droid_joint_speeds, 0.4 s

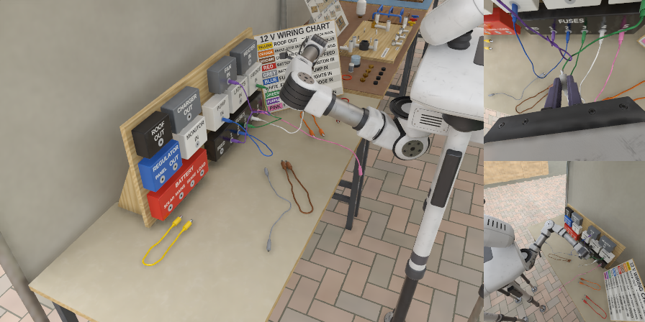R joints -28 115 85 112 91 98 81, 706 -169 231, 40 28 -87, 32 -93 -15, 12. Torso joints 656. Base. Camera 145 1166 1051, 39 -69 -61, -88 -46 -4

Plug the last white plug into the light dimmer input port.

[-0.06, -0.15, 0.05, -0.21, 0.30, -0.14, 0.87, 1.00, 0.000, 0.000, 0.000, 0.000]
